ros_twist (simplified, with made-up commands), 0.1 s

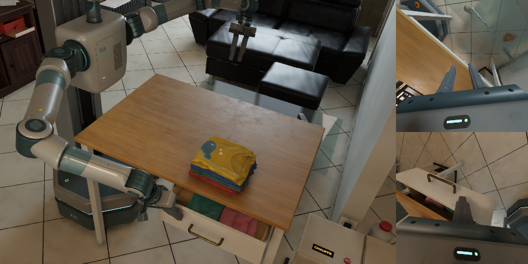R 721 -426 711, 37 41 -83, -92 0 -40, 0. L 563 425 923, 0 -34 -94, 64 72 -26, 39. Base. Camera 1074 -1150 1728, -31 72 -62, 89 45 7

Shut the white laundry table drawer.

right_twist: {linear: {x: -0.001, y: 0.076, z: 0.000}, angular: {x: 0.00, y: 0.00, z: 0.00}}
right_gripper: {position: 0.000}
left_twist: {linear: {x: 0.000, y: 0.000, z: 0.000}, angular: {x: 0.00, y: 0.00, z: 0.00}}
left_gripper: {position: 0.039}
cmd_vel: {linear: {x: 0.000, y: 0.000}, angular: {z: 0.00}}
